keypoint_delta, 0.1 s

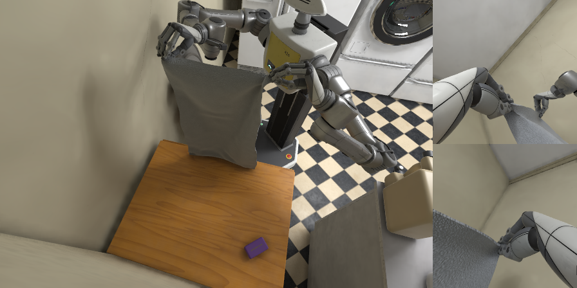R -170 442 593, -63 39 -67, -34 -92 -21, 0, tips 18 45 134, 26 57 137, 5 44 132, -11 51 132. L 161 443 499, -98 11 18, 7 97 -24, 0, tips 17 -42 135, 26 -52 135, 8 -53 137, -11 -52 132. Camera 1889, -2 86 52, 100 2 0

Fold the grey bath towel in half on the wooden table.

R486527459506504497504496494t503526489i495481492m500499499r500501500 L488524474499505466497505467t504472488i495512494m498509495r500500500
